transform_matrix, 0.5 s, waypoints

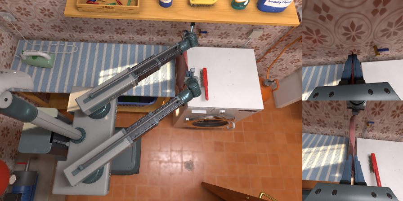R 599 442 292, 1 78 -63, 100 0 1, 5. L 596 766 293, -1 78 -62, 100 1 -1, 4. Camera 348 -144 1400, 1 33 -95, 100 3 2
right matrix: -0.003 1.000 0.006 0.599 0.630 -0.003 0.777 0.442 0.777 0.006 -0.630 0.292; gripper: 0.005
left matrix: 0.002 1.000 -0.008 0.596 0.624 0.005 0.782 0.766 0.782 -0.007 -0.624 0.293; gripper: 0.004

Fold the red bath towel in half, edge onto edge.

right matrix: -0.003 1.000 0.005 0.599 0.631 -0.002 0.776 0.441 0.776 0.006 -0.631 0.279; gripper: 0.000
left matrix: 0.001 1.000 -0.009 0.595 0.624 0.006 0.781 0.766 0.781 -0.007 -0.624 0.280; gripper: 0.000
